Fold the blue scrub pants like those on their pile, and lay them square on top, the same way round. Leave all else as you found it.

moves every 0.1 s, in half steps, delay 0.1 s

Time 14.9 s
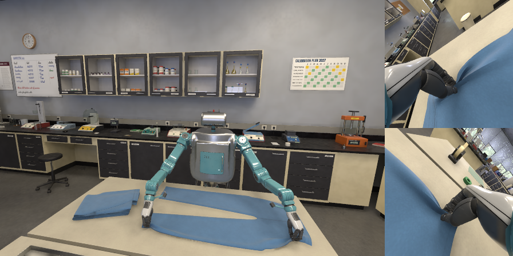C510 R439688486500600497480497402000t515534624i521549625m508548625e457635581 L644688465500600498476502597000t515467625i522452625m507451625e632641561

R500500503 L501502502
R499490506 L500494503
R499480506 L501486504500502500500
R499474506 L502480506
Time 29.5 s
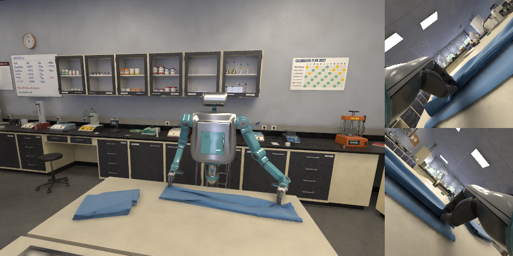C510 R459683596489576436487435425000t515534624i521549625m507548626e480611691 L659683540468577444539564566000t517466625i522451625m507451625e645618616

hold
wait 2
Ri497480490
Rt502521492i499489495m498497497 Lt500479492i498512495m497503497
Rt500503498i500509501m499511500 Lt499497498i499494500m498491500
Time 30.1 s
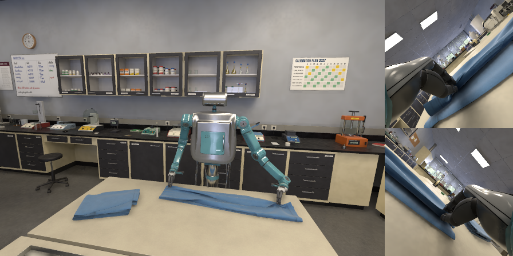C510 R459684597489576436487435425000t516534624i522549625m507548626e481610691 L659683540468577444539564566000t517466625i522451625m507451625e645618616

Rt499491500i500519501m498523502 Lt498509500i500482501m499482501
Rt499488500i499519501m499521501 Lt498512500i497480499m499479500
Rt499486501i499517499m499513499 Lt498513501i498482499m499486500
Rt500494500i499507499 Lt499506500i499492499
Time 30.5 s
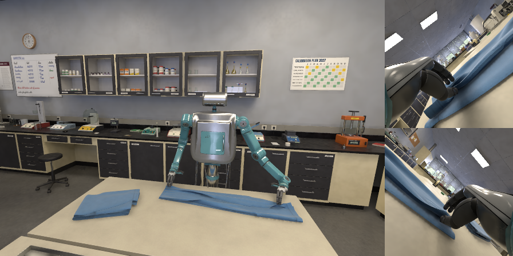C510 R459684597489576436487435425025t515527624i522566626m504568626e481610691 L659683540468577444539564566025t515473624i522434626m505432626e645618616

Rm500501499 Lt500502500i500498500m499499500
hold
Lm500501500
Li500501500
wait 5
R501498502
R501492504 L502494503
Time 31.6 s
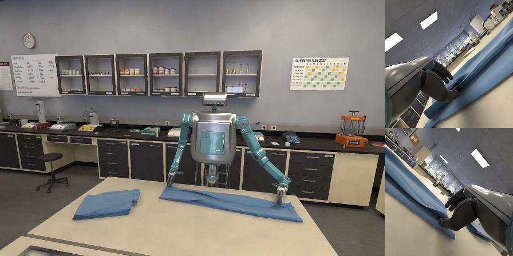C510 R459684597489576436487435425032t515523624i521570625m504570625e481610691 L659683540468577444539564566031t515477624i521430625m504430625e645618616

R500486510 L506486508
R501480514 L508480514
R504478518 L508476517
R504474518 L508474517
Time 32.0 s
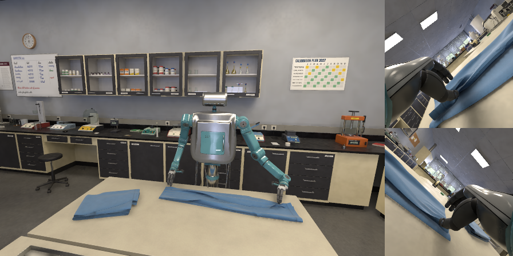C510 R459680600489577437487436425032t515523624i521570625m504570625e481607695 L660679543468577444539564566031t515477624i521430625m504430625e645619621

R504472518 L510472515
R503472520 L511470517
R503472520 L509472518
R503472520 L508474517
